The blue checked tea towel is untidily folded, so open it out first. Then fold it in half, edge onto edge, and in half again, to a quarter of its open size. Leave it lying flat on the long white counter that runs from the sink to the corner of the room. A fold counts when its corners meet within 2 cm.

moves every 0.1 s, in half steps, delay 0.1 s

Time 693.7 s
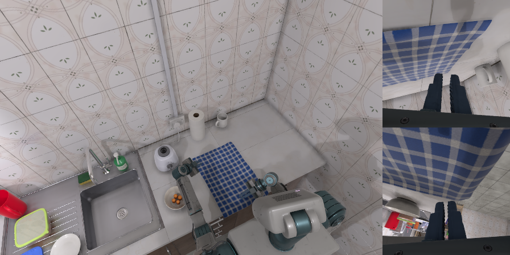C551 R550830377425563481550536421012e638819312 L491825431557557560451465580010e493813314

R562488517527492509503 L529464395532532512505
R562490515527492509500 L531472394532530512500
R563492513527492509504 L533478394534530512504
R563494513529492509500 L533486392534526514500
R563496511529492507504 L534492390536524516504
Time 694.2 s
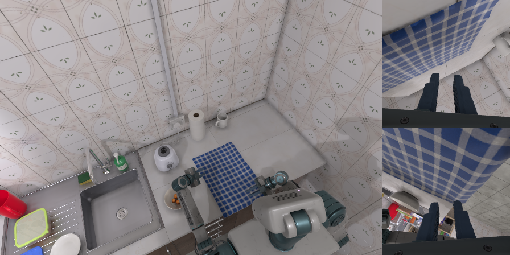C551 R562828381422561487552552432019e661809316 L497820411564550559471445578019e497820298

R565498511532490506500 L535496384536522516500
R567498510532490506505 L534498378537522519505
R567498510533490506500 L536500376537520519500
R566498508533492506504 L536502378537520519504
R564502505533492506500 L536504378537516519500
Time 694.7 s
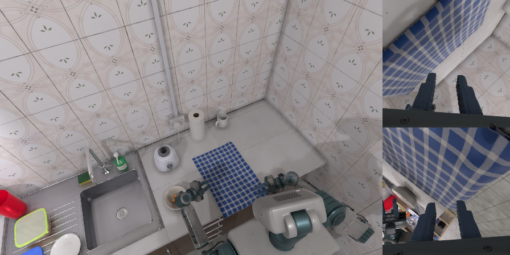C551 R576828384419559495553568449032e683792320 L504819387567543561491423564032e503823275

R564508503534492504506 L532508378535514518504
R565514501536492504500 L532518378535512518500
R563516499536492502505 L531528380535510518505
R564518495536492502500 L535538384535510518500
R566522495536494502505 L536546391535508520503
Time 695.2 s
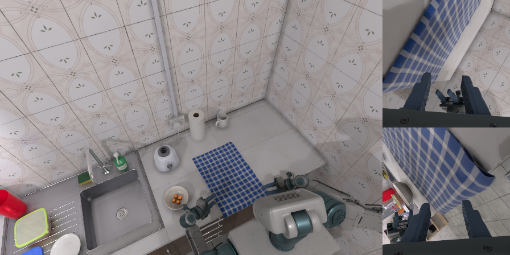C551 R588831384418556504553579470043e698772323 L511824365566537565507410544041e510821248

R568532494536494502500 L536558401531508520500
R566540493534496502500 L534568413527508519500
R558542492530496501500 L527570428522506516500
R544538490524498500500 L520562445518504511500
R528524491 L510544465
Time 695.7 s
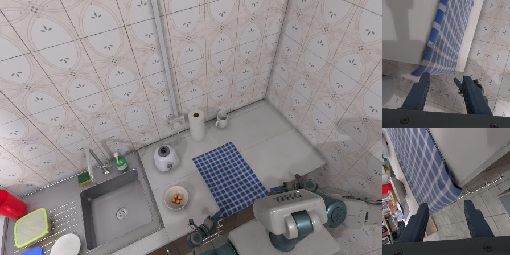C551 R600837384416553513552585487048e703762323 L517834350565533568519406528044e517813228

R513514494508498499505 L503524480506502503505
hold
hold
hold
R500498500500500500505 L500498500500500500505
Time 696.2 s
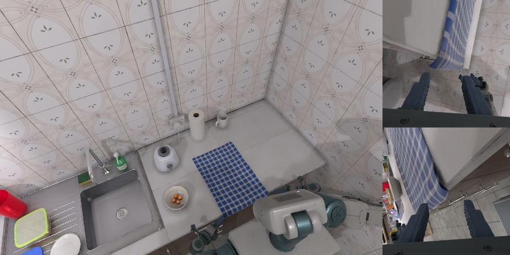C551 R602840383416552514552585492053e703762321 L518839346565532569521405524044e517812226

R500498498500500500497 L500498498500500500505
L498498500500500500505
R498498498 L498498498500500500505
L498498500500500500497
hold
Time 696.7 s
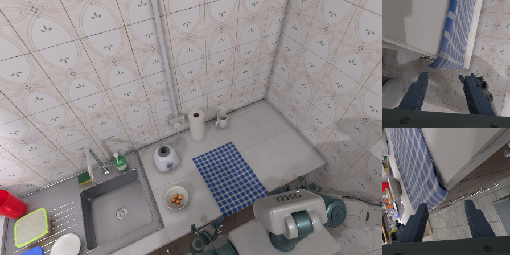C551 R603840383416552514552585492050e703762321 L518839346565532568521405524046e517812226

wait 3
L498500500
R496496499
hold
L498500500
hold
hold
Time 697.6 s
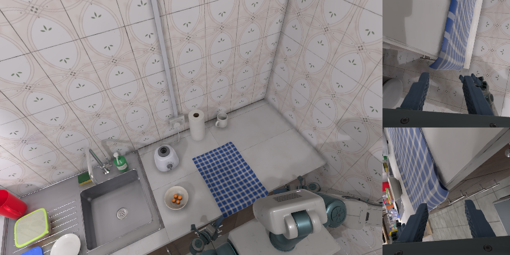C551 R602839383416552514552585492050e703762321 L518839347565532568521405524046e517812227

R494504497 L500504500
R489510496502500502500 L502510500
R481518495501500506500 L504518501
R472522495503500509500 L508526503
R468522496503500509500 L511530506
R464522496503500509500 L514530511
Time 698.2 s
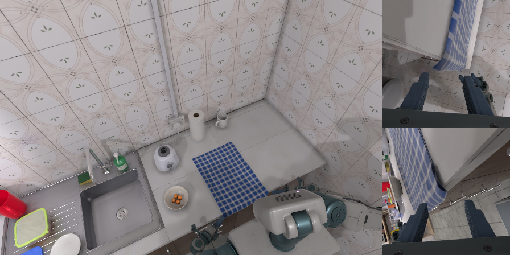C551 R599842382414550515549587493050e698772314 L519842347565532568521405524046e519813228

R464518498501500508500 L514524513
R462514497501500508500 L516518515
R462508499 L519510518
R461506501 L521508518
R461502503 L524504523
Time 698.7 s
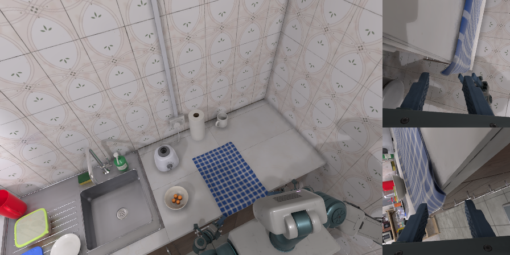C551 R592846382412545515544589493050e690783308 L523846350565532569521405524046e524813232

R460500507 L526502525
R462500508 L524500525
R468500507 L521500522
hold
L505498507
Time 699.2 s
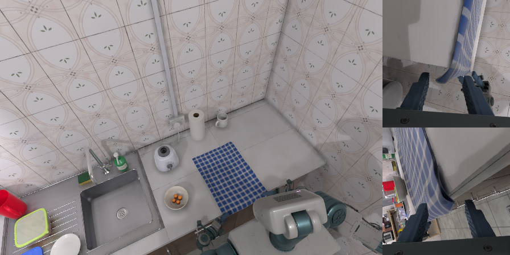C551 R586846383412545515544589493050e683791305 L527847355565532569521405524046e530813238

hold
hold
hold
R498496502500500500503 L500496500500500500503
R498494502500500500493 L498494500500500500493
R497492504 L498492500
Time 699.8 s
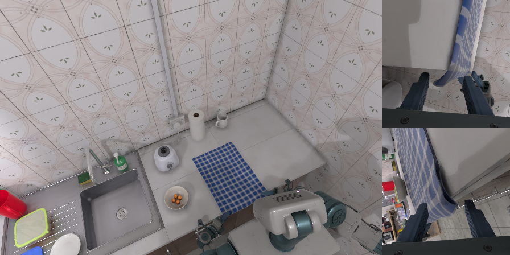C551 R585846383412545515544589493050e683791306 L528847355565532568521405524046e531813238

R497490504502500500486 L498490500500500500487
R497490504 L498490500
R500488502500500500478 L498490500500500500493
R502488498 L496490497
R505488497500500500474 L496490497500500500496
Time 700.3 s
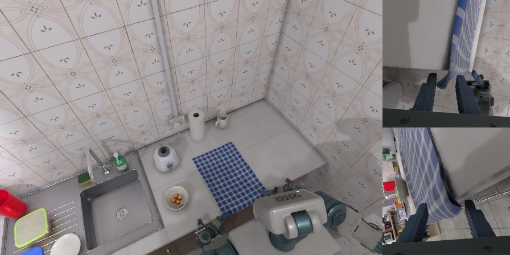C551 R585845384412545515544590493040e684790307 L528845356565533568522405525026e531813238

R505490497 L497492495
R504490499 L497492495
hold
hold
hold
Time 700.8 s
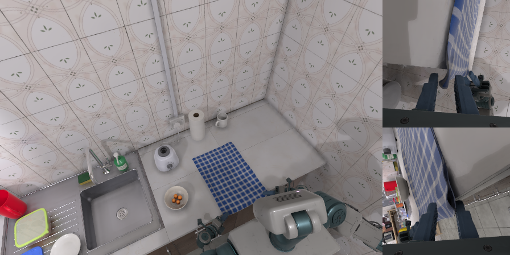C551 R586843384412544515544590494024e686788307 L527844355565533568522406525022e531813238

hold
R498498498500500500503 L498498498500500498503
hold
R499496496500500500495 L500496498500500500495
L500494498
R499496496500500498488 L501494496500500500490
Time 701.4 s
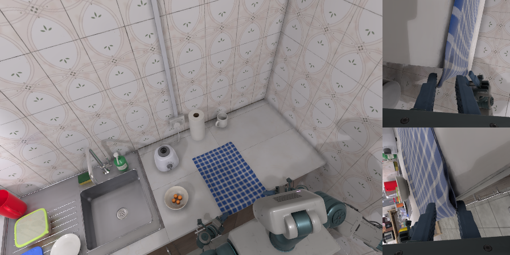C551 R586843384412544515544590494018e686788307 L527844355565533568522405525025e531813238

R499496494 L501494494
R497496493
R497496495500500500500
hold
hold
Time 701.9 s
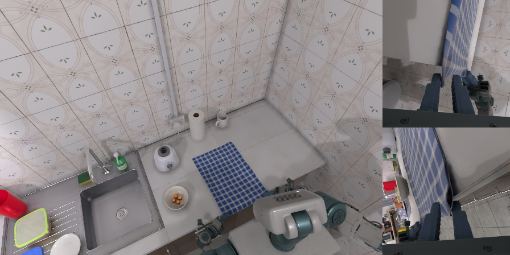C551 R586843383412545515544589494015e686788307 L528843355565532568521405525015e531813237

R498498500500500500503
R498498498 L498498498500500500503
hold
hold
R498498498500500500496
L500498498502500500503
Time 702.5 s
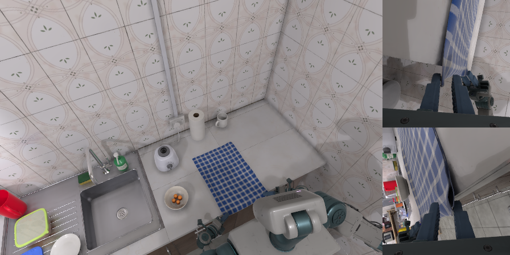C551 R586843383412545515544589494018e686788307 L527843354565533568521405525019e531813237

L500498498502500500495
R500498500500500500506
hold
L498498500500500500505
hold
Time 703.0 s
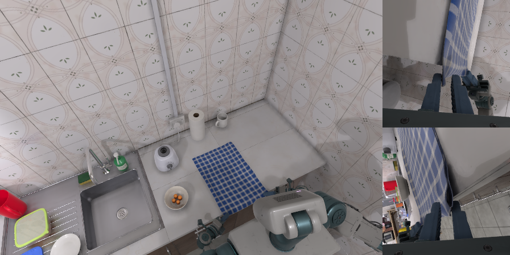C551 R586843383412545515544589494014e686788307 L528843354565532569522405524013e532813237

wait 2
R498498498500500500497
L498500498500500500503
R498498498500500500494 L498500500500500500495
L498502500
R500500500500500500497 L496502499500500500490
hold
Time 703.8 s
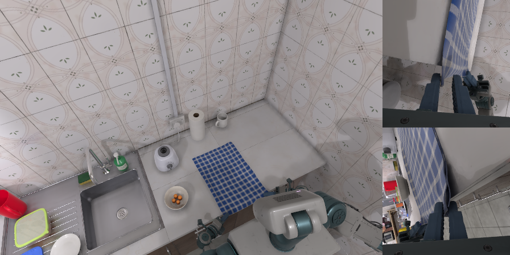C551 R586843383412545515544589493003e686788307 L528843355565532569522405524016e531813237

R500500500500500500504 L496500499
hold
hold
R500498500500500500495 L500498500500500498495
hold
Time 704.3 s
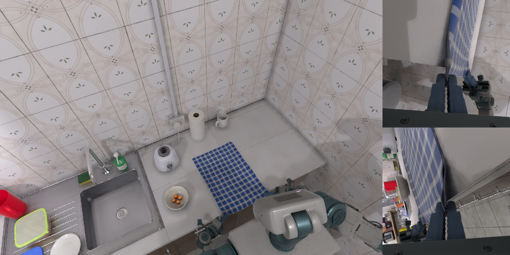C551 R586843383412544515544590493004e686788307 L527844355565532568521405524003e531813237

hold
R498498498 L498498500500500500500
hold
hold
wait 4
R498488500496502499500 L498488500495500495500
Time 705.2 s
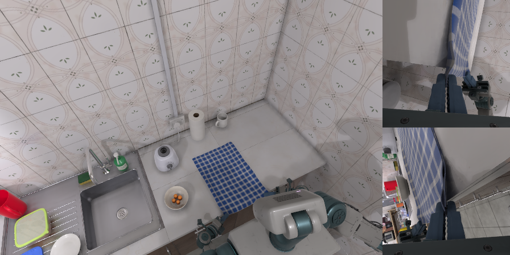C551 R586843383412544515544590493003e686788307 L527844355565532568521405524003e531813237

R498474502488502500500 L498476500490500490500
R497456504480502500500 L495456503483500483500
R495442505471504501500 L495442507476500477500
R495436507465504502500 L492436509470500474500
R494436509463504502500 L492434509468500474500
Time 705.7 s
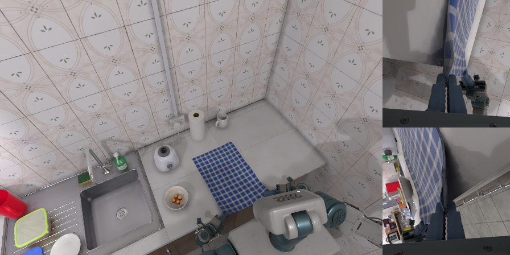C551 R586836384412546511544588481003e691782313 L527836356569533565511407535003e530814240

R494438509462504499500 L493436507466498474500
R493440507462504499500 L495438507466498474500
R493442505460504497500 L495440505464498473500
R495446503462504497500 L497444506466498474500
R495460503472504499500 L497458504475500481500
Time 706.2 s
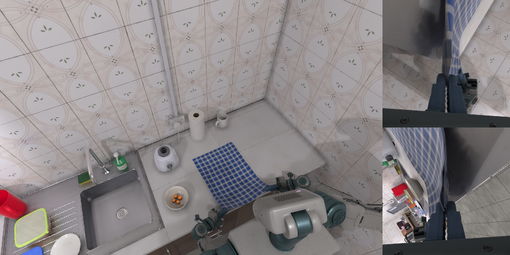C551 R585825386413549501544579457003e697773326 L526825357574534558495417556003e527817246

L498474502
hold
hold
hold
hold
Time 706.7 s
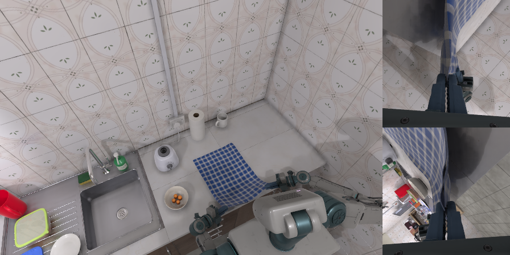C551 R585822386413549498543576451003e698771328 L526822358576534556491421561003e526818248

R498480502488500498500 L498480502489500492500
R497462506476502498500 L495462505478498484500
R496446509466504496500 L494444509469498480500
R494438511462506495500 L494436513465496478500
R492432513461506493500 L491430515463496479500
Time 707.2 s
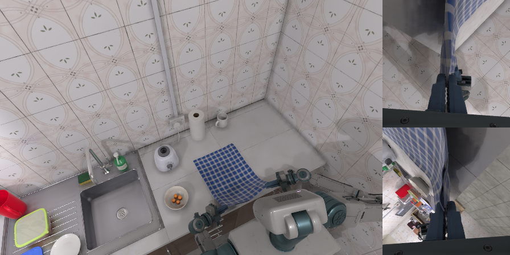C551 R585817388413550494544569442003e700766336 L526816359578534553485429569003e524819253

R492428513459506491500 L491426515463494479500
R490426512459506491500 L489424514465494480500
R489428514459506491500 L487426518465494480500
R486430520463508491500 L486428524465494482500
R483434527465508490500 L484432532465492482500
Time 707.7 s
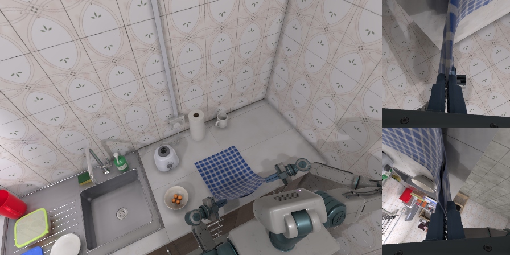C551 R583803391416552482545546423003e701757347 L524801363581535547473452584003e518822266

R480440535467508490500 L483438540466490484500
R479446541467508490500 L479444547466490484500
R476456544469510490500 L477456551470488487500
R473464550473510491500 L472466556472488487500
R471472558475510490500 L469476560474486487500
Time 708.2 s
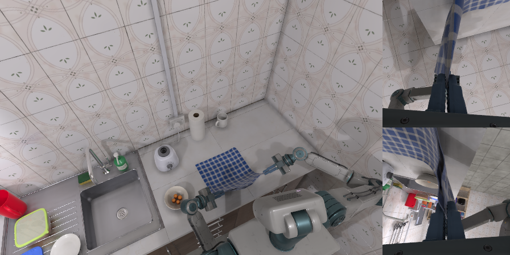C551 R579793399419553476542525413003e692772352 L520791372582537544463475589003e511822282

R469478562477510490500 L467480563475486490500
R468484565479510490500 L468484565477488490500
R468490565481510493500 L468488567479488490500
R468494565483510493500 L470492568481490491500
R468496563485508495500 L468494565483492491500
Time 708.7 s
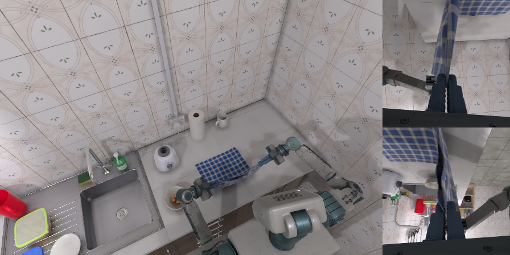C551 R573791412420554473538510408003e672791360 L514789385581538545455491589003e503821295

R472498554489508496500 L472494554487494494500
R476498543491506496500 L476496543491494494500
R486496524
L492498511
hold
